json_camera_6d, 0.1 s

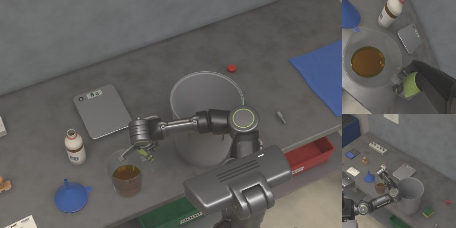R -73 140 1763, 40 69 60, -38 -47 80, 17, tips 16 34 113, 24 66 113, 6 70 114, -11 65 111, -28 66 99. Camera 1637, 0 -59 -81
{"arm": {"position": [-0.073, 0.140, 1.763], "rotation": [-0.834, 0.546, -0.081, -0.384, -0.468, 0.796], "gripper": 0.017, "thumb": [0.016, 0.034, 0.113], "index": [0.024, 0.066, 0.113], "middle": [0.006, 0.070, 0.114], "ring": [-0.011, 0.065, 0.111], "little": [-0.028, 0.066, 0.099]}}

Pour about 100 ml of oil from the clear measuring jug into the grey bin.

{"arm": {"position": [-0.073, 0.139, 1.763], "rotation": [-0.834, 0.546, -0.081, -0.384, -0.468, 0.796], "gripper": 0.017, "thumb": [0.016, 0.033, 0.113], "index": [0.025, 0.067, 0.113], "middle": [0.006, 0.071, 0.114], "ring": [-0.011, 0.065, 0.111], "little": [-0.028, 0.067, 0.099]}}
